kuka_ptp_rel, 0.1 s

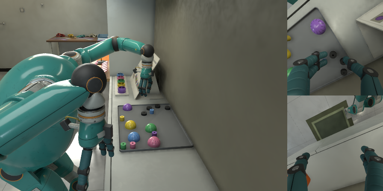R joints -28 81 82 124 -73 115 135, 250 -480 168, 0 0 -100, 36 93 0, 126, tips 0 -75 146, 12 74 147, -12 74 147. L joints 115 72 -77 109 -77 89 117, 482 191 102, -1 0 -100, 59 81 0, 38, tips 0 28 145, 12 -27 146, -12 -27 146. Torso joints 393. Base. Camera 301 -908 543, 14 91 -38, 99 -14 2

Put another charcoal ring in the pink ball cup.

L: PTP_REL {A1 -0.84, A2 -1.74, A3 -0.42, A4 -1.28, A5 -1.09, A6 -0.65, A7 -1.66}
